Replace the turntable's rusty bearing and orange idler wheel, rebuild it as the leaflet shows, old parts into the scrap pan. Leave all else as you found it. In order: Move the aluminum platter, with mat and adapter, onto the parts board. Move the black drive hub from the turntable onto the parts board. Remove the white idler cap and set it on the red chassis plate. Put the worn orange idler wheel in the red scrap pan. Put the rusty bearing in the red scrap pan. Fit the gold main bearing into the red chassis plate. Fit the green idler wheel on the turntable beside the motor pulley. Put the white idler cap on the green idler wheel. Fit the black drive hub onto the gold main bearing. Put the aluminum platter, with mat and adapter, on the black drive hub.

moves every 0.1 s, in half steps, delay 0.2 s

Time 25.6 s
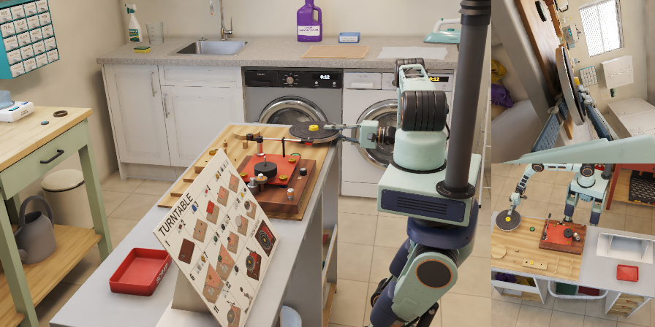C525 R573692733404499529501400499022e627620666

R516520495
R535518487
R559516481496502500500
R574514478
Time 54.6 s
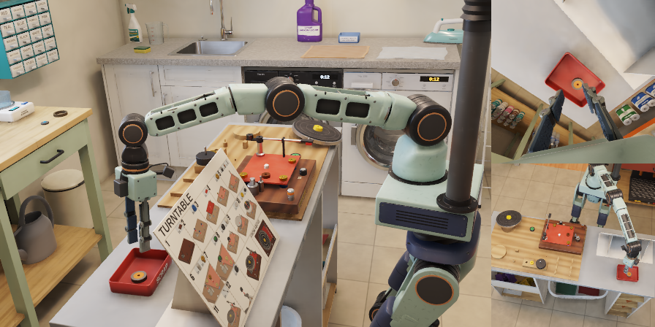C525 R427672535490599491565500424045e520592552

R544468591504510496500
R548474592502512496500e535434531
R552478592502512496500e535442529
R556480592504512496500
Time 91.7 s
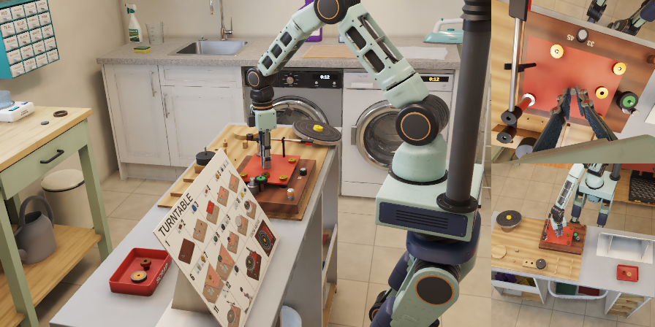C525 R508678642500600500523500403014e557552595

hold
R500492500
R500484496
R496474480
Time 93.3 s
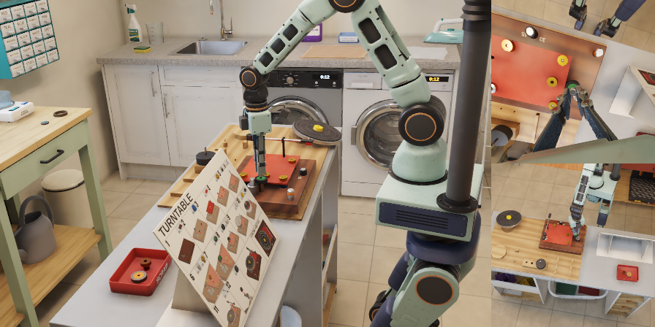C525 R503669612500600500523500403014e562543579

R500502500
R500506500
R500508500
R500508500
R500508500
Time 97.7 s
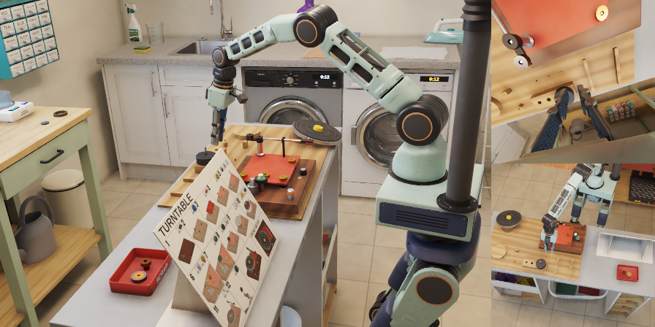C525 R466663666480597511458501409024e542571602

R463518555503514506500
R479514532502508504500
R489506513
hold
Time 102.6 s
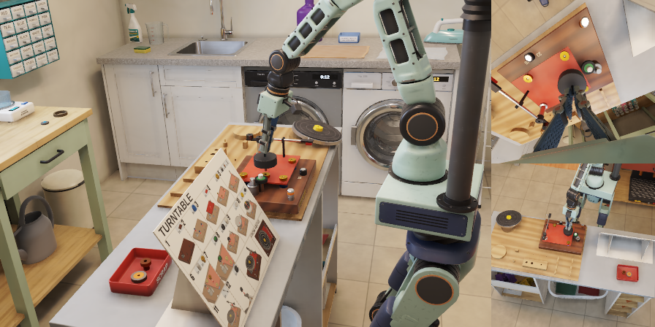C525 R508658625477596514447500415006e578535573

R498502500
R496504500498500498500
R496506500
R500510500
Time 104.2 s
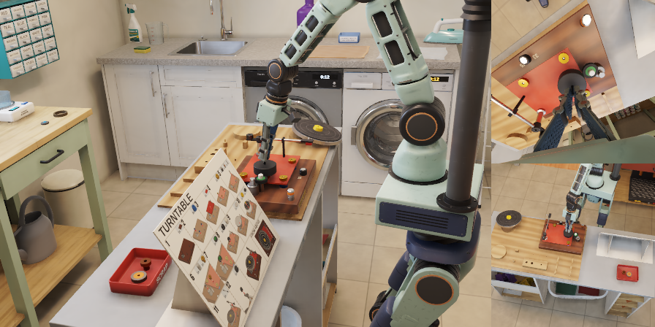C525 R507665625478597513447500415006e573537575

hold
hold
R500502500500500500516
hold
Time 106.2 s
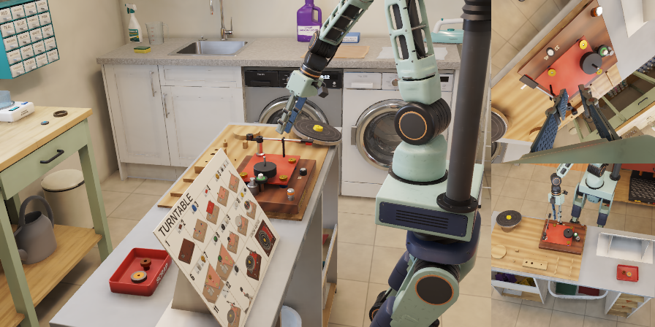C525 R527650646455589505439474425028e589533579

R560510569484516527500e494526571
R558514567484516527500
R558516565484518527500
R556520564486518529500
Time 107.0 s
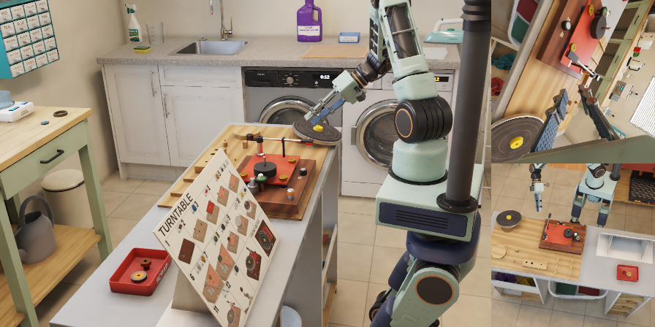C525 R553656675422563502445433451028e593547612

R554530564484518527500
R552532564484518529500
R552536564486518529500
R554540566486518529500
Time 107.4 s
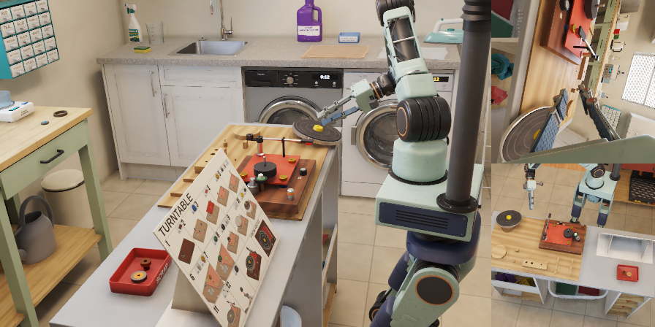C525 R565662689411545506455417466028e602563630

R552542566484518529500
R554548568484518529500
R552550570486518527500
R550556572486518527500e552622522
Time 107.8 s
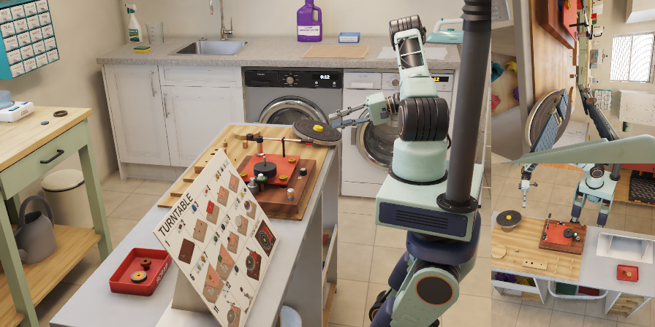C525 R577671704404526513472406481028e615584643

R546560572486518525500e546634516
R540566571486516523500
R531564564490516521500
R514552547493514515500
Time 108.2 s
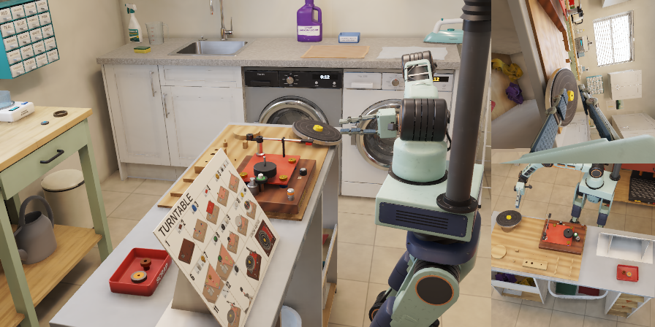C525 R588685721403507522492400496028e630620648

R499536530495510508500
R493518517
hold
R496502502
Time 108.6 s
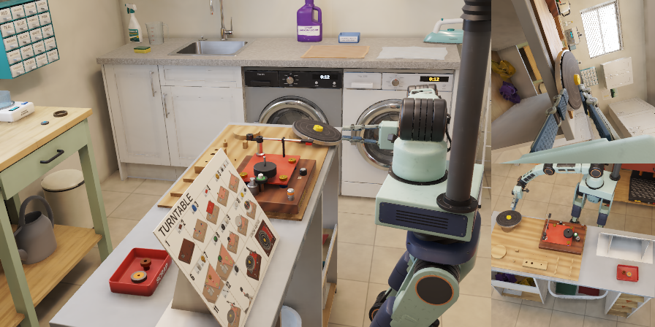C525 R590693727404500528500400500028e632636646

R498502502
R498502502500500500500
hold
hold
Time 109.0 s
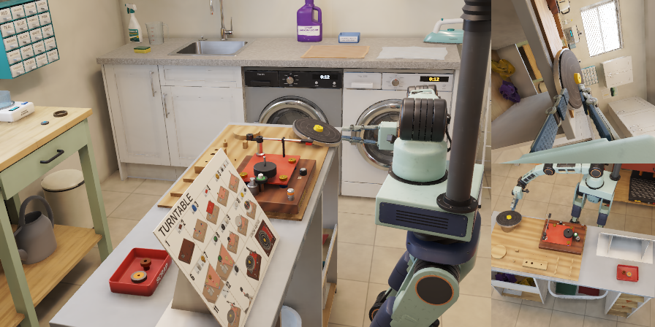C525 R590693728404500529500400500028e632637646

R506502499500500500504
R512504497
R511512493
R503516494
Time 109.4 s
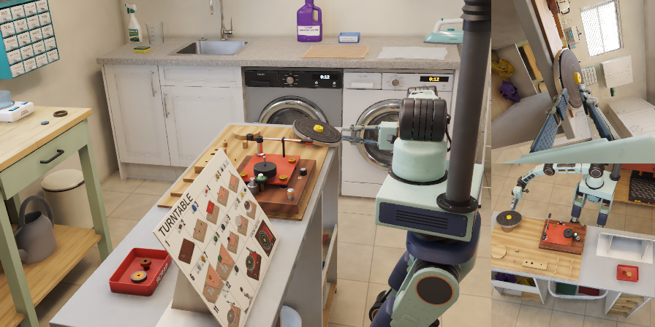C525 R591694728404500528500400500032e633638645

R499524494
R496526496
R490520499
R484512503
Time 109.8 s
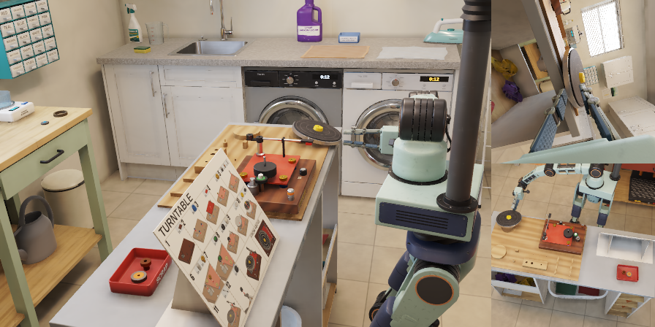C525 R591699726404500528500400500032e633643644

R482504506
R482500506
R488494503
R494490503
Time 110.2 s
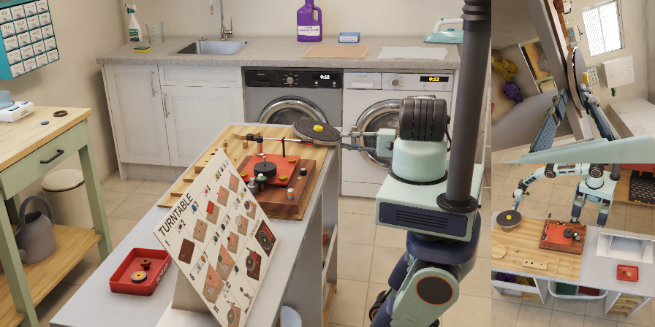C525 R588700727404500528500400500032e632644644

R498486502
R498484500
R498482500
R498482500
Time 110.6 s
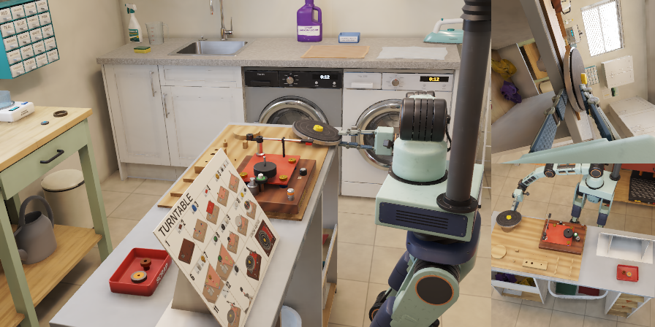C525 R587698728404500529500400500032e631641645

R496482500
R494482501
R492486503
R492490503
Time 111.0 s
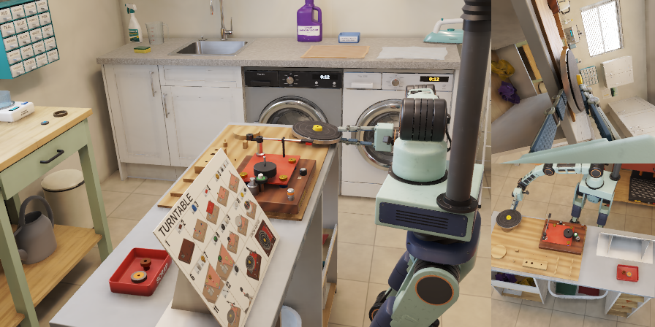C525 R586694728404500529500400500032e631636646

hold
hold
hold
R496500500500500500492
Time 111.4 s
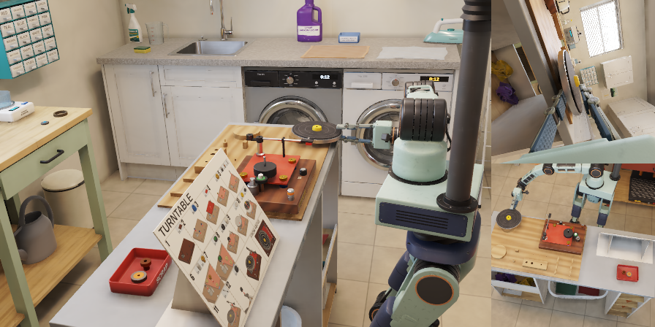C525 R585692728404500528500400500032e630633647

R490500503
R481500508
R473500508
R469500509
R469500509
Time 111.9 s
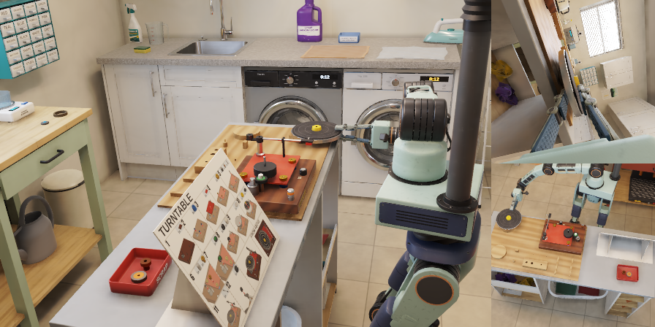C525 R582692729404500528500400500024e628634647

R477502508
R486504505
hold
hold
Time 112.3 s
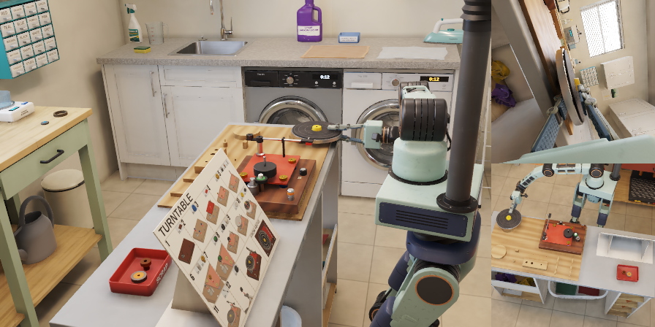C525 R576692731404500528500400500024e626634648

R498502500500500500476
hold
hold
hold
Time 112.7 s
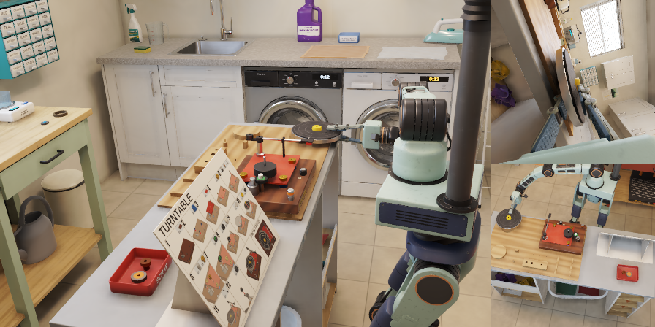C525 R576693731404500528500400500018e626635648

hold
hold
hold
hold
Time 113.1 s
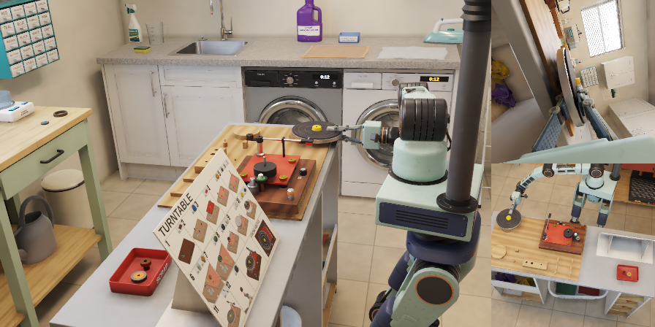C525 R576693731404500528500400500017e626634648

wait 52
R500496500500500502500
R500494500501500506500
R500490500501500508500
R500484500503500510500
R500476500
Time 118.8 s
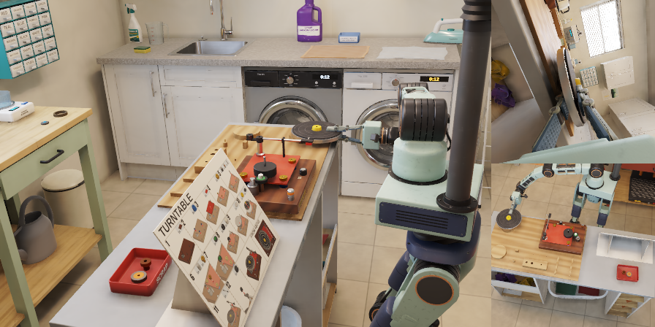C525 R576693731404499528501400500017e626635648

R500472498
R493460489e493466507
R486454471503496506500
R474440452503492506500
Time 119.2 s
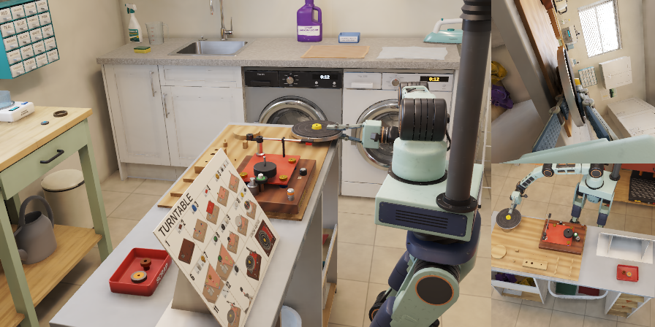C525 R576691731404498529502400500017e626633648

R464430435503490506500
R459428423503488506500
R455430414503484506500
R454434412501482508500e475428490
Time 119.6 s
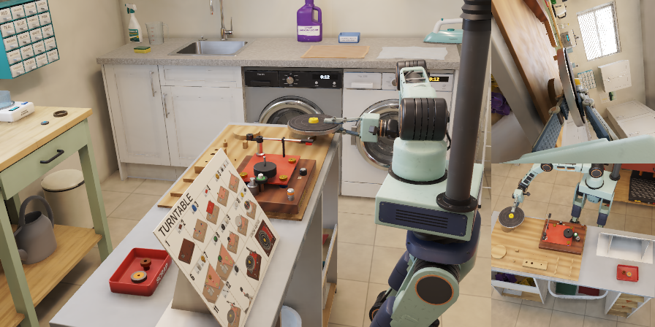C525 R571680722404498526502400499017e623614649

R452436410501482508500
R452444408503484508500
R452446404503484508500
R451452402501482506500
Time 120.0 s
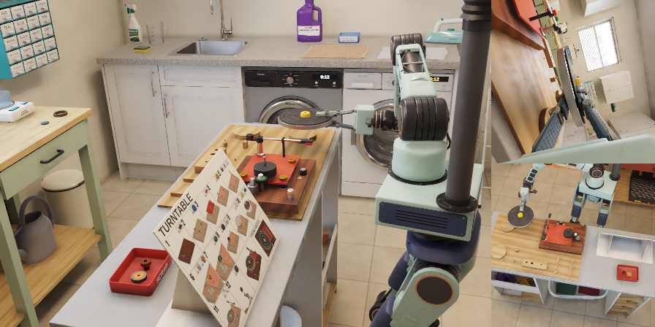C525 R561667704401498517502400500017e617595647

R449456400501482506500
R449462398501482508500
R449468398501482508500e471472486
R449476398501482508500
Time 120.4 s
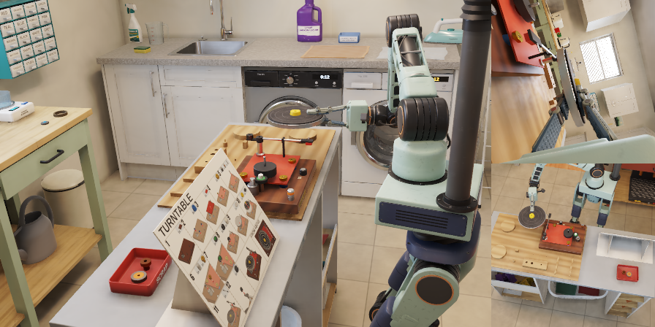C525 R549657680400498505502400500017e611578640

R449482398499482506500
R449488396499484506500
R449494398501486506500
R449506396499486506500
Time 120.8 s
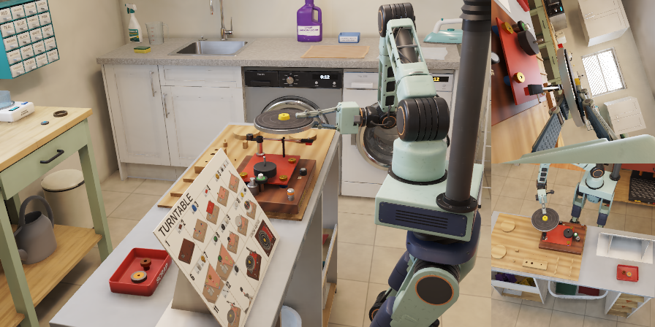C525 R540653661400498494502400500017e605572637

R451514400499486508500
R459526413499488508500
R468532430499490506500
R480532456
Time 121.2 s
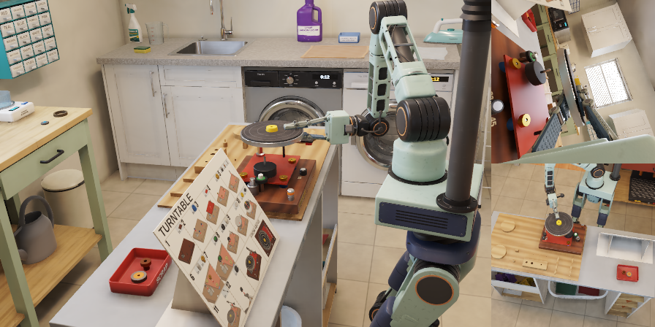C525 R527656637401497485503400500017e597572637

R490528475499496506500
R497514490
R500500496499498506500
hold
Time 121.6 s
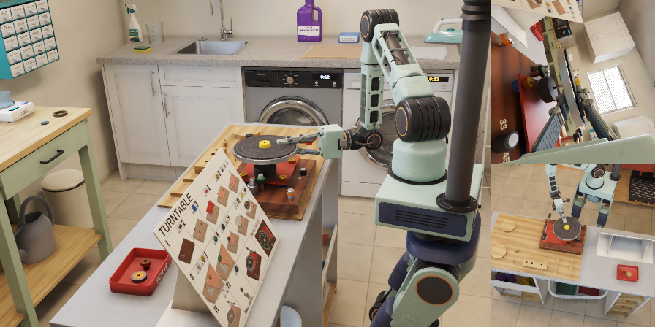C525 R523663629402497481503400500017e595577640

R502494498
hold
hold
hold
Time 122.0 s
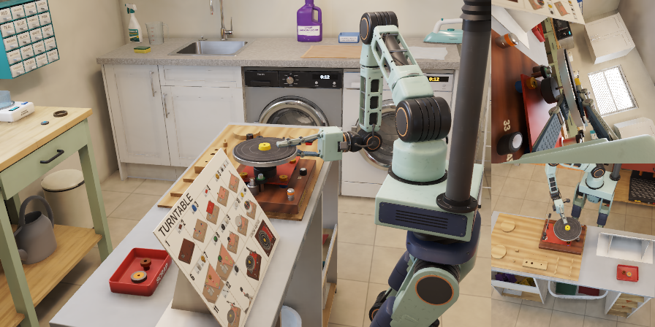C525 R523664629402497480503400501017e595578640

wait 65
R496494496
R493496493
R491498493
R496500496
R500502498
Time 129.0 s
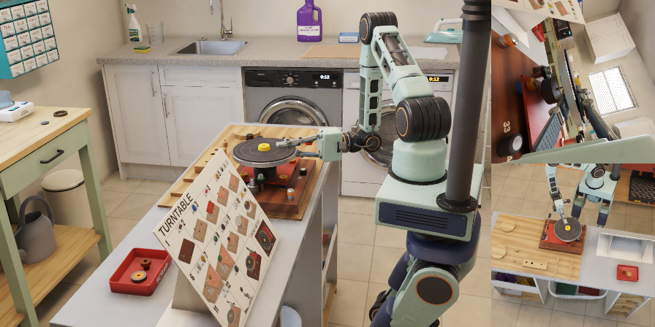C525 R522664628402497480503400500017e594579640

R502504500
R500504500
R500508500
R502512500
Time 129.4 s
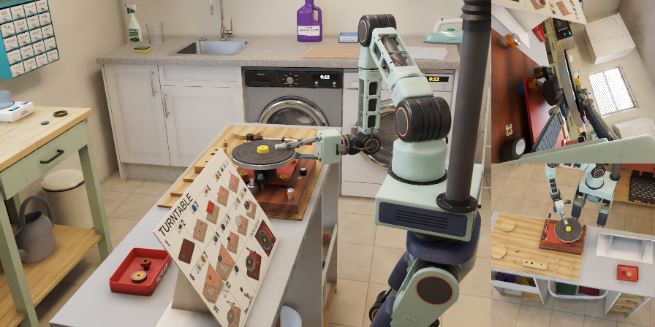C525 R522666628402496480504400501017e594581642

R502514500
R500518500
R500500500500500496500
hold
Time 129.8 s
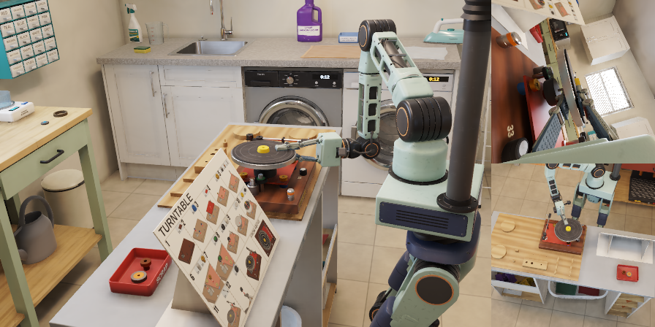C525 R522666628402492480508400501017e594585643

R500498500
hold
hold
hold
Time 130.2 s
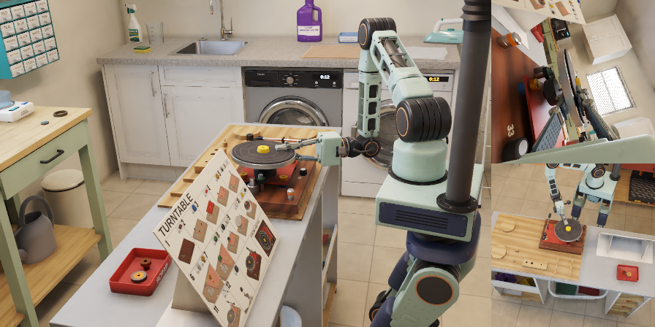C525 R522666628402494480506400501017e594583642

hold
hold
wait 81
R500498500502500498500
R500494500
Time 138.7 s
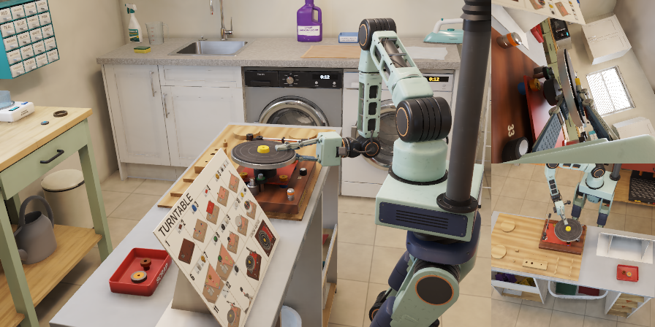C525 R522666628402494480506400501017e594583642

R500490500
R500488500
R502486500498500504500
R504486500
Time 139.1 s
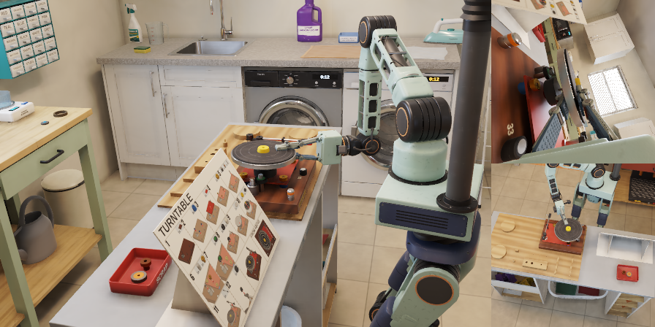C525 R522666628402497480503400500017e594580641

hold
hold
hold
hold
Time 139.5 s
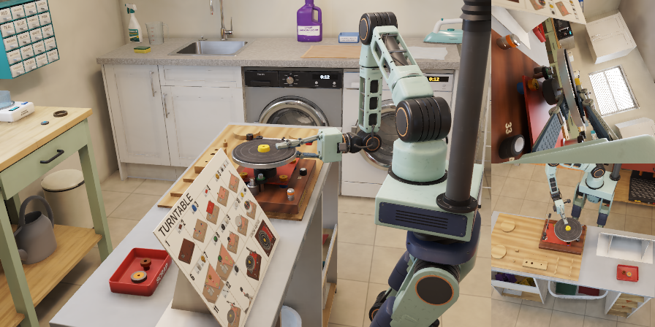C525 R522665628402498480502400501017e594579640

hold
hold
R502494498
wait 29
R500494500
R500496500
R500500500
R500504500
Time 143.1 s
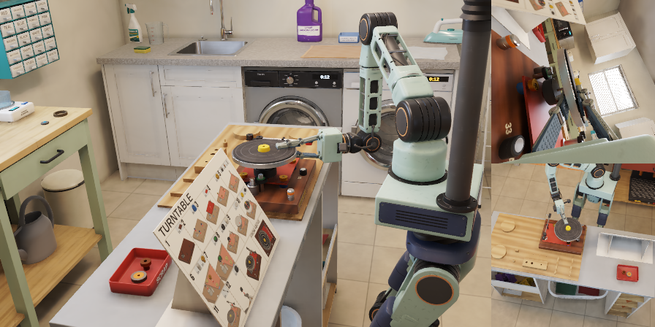C525 R522665628402498480502400501017e594579640

R502504500
R502504498
R500504498
R500504500
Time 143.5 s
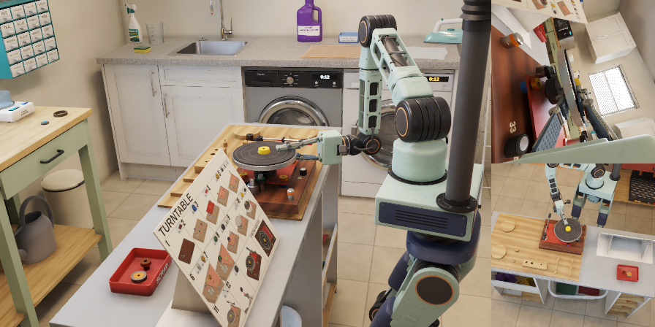C525 R522667628402497480502400501017e594581641

R500502500
R502502500
R500504498
R500504498
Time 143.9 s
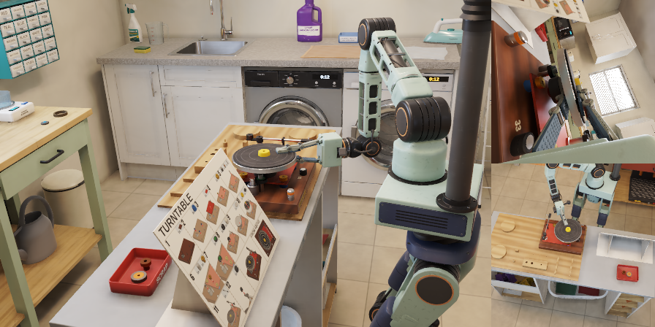C525 R522669628402498480502400501017e594583642

R500504498
R502504500
R502504500
R500504500
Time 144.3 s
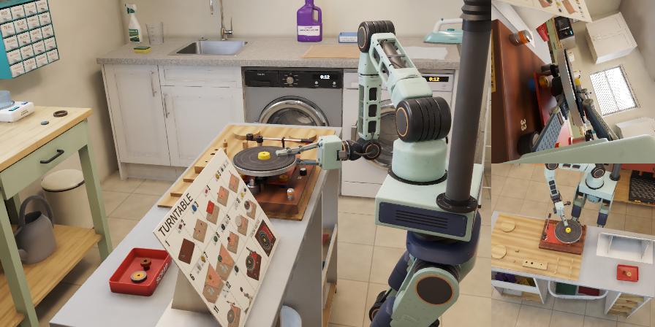C525 R522671628402497480502400501017e594585643

R500504498
R500502498
R502500498500500504500
R502500500500500502500
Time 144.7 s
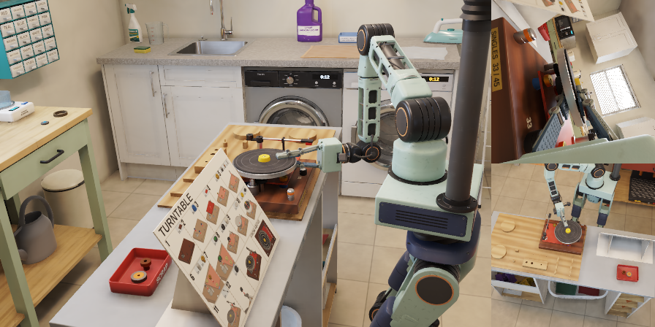C525 R522673628402497480502400501017e594587644

R500500498500500500500
hold
R500500500500500500500
hold
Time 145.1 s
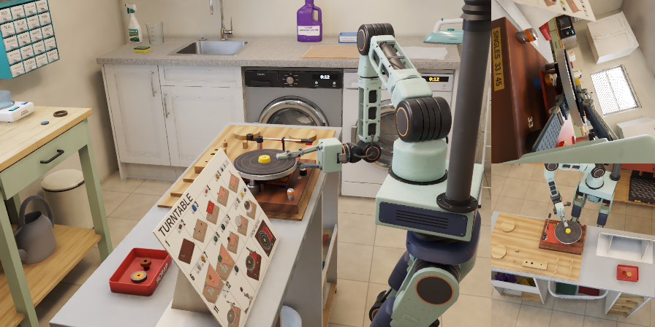C525 R522673628402499481501400500017e593587644

hold
hold
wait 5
R500500500500500500515
R500500500500500500508
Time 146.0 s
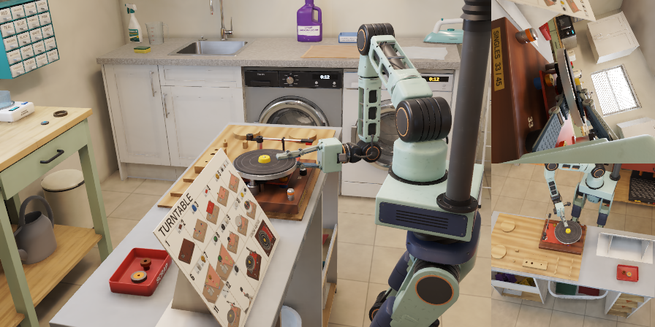C525 R522674628402499480501400500017e593587644

hold
hold
R500500500500500500506
R500502500500500498500
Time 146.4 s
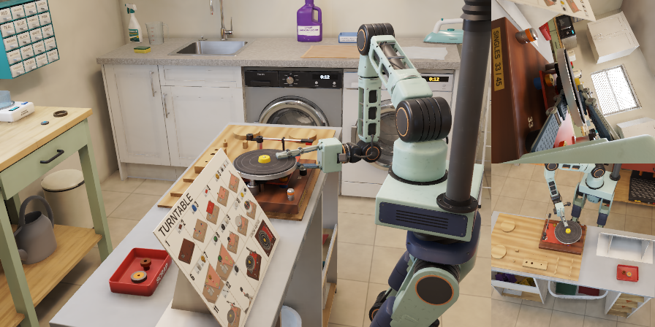C525 R522674628402499480501400500026e593587644

R500502500500498496500
R506502499
R512500501
R529500506
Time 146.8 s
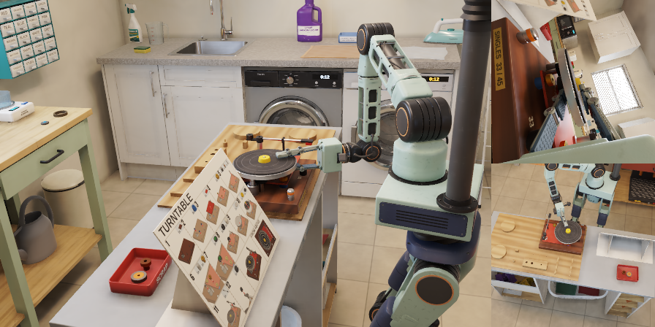C525 R522674628402500480500400500032e593586644

R547500510
R561500515
R568498516500500500508
R556486523
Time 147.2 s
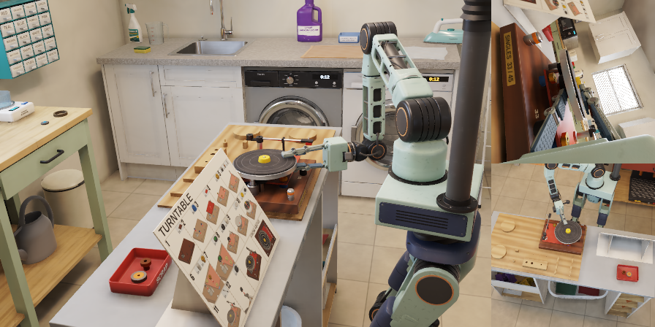C525 R530674629402500480499400500032e599586644

R537468535500500500526
R521442538
R515420535500500502535
R512410527500500502500e500426458
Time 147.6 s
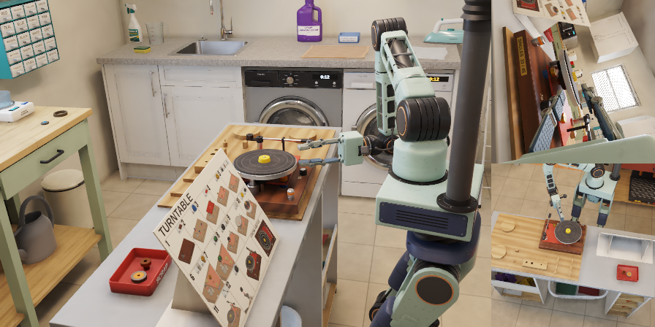C525 R541669636402501480499400500051e604579641

R512414521
R505436512
R502460504
R500480502
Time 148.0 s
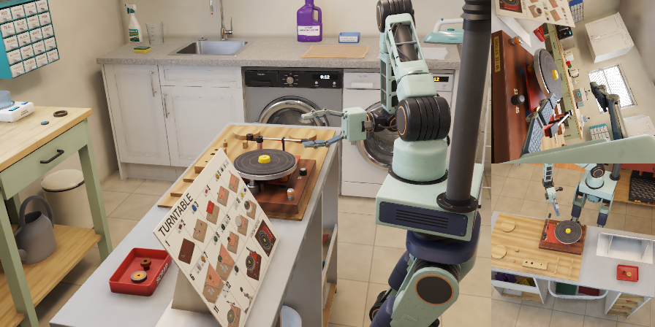C525 R544652641402501480499400500080e604567634

R500494500
hold
hold
hold
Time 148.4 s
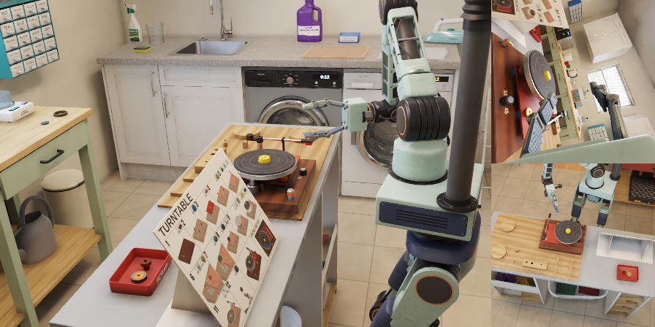C525 R544646641402501480499400500080e604563630

hold
hold
hold
hold
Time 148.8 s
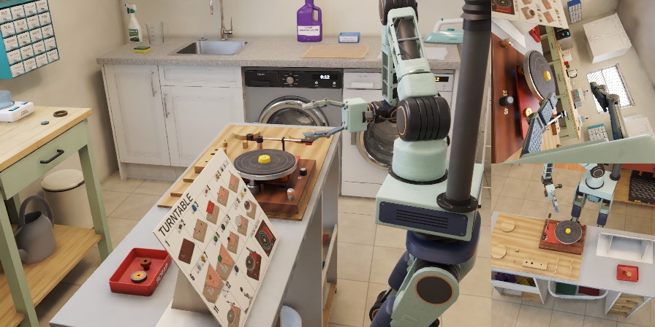C525 R544646641402500480500400500080e604563631

hold
hold
hold
hold
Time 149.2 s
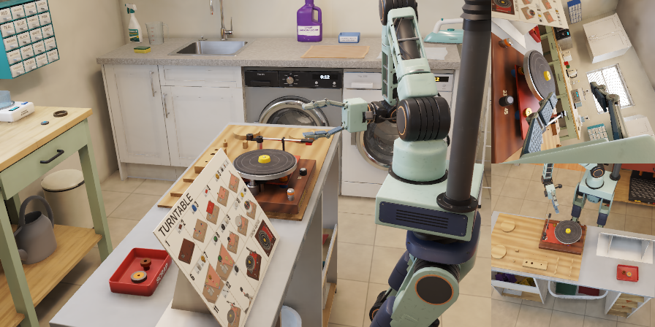C525 R544646641402500480500400500080e604563631

done
